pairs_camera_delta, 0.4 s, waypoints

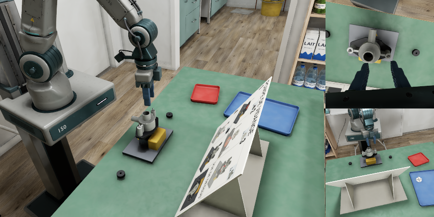R -46 -36 885, 5 81 59, 19 -58 79, 42. Camera 674, -4 -81 -59

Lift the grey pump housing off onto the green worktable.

position x=-11 y=+28 z=-8 rotation rx=+0.2 ry=+10.2 rz=+7.7
